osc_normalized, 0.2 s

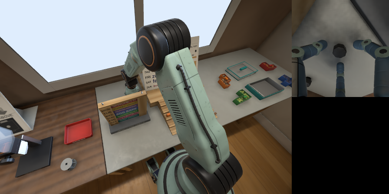R 479 63 27, 0 0 -100, -17 99 0, 59, tips 0 -38 146, 32 19 146, -33 19 146. Base. Camera 39 179 692, 52 -25 -82, -43 -90 0

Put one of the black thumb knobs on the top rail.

[-0.001, -0.002, -0.008, 0.000, 0.000, 0.000, 0.16, 0.000, 0.000, 0.000, 0.000, 0.000, 0.000, 0.000, 0.000, 0.000, 0.000, 0.000, 0.000]
